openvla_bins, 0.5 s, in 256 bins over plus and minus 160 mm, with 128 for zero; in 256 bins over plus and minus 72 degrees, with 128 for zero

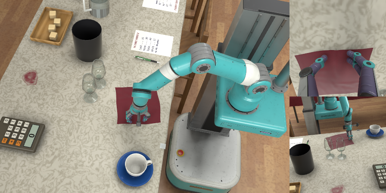R -35 102 1402, -11 54 83, -99 -3 -11, 46, tips 0 -32 123, 10 28 124, -10 28 124. Camera 1249, 8 -54 -84

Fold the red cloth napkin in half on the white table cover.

129 130 132 129 127 127 109 128 127 127 128 131 127 128 131 127
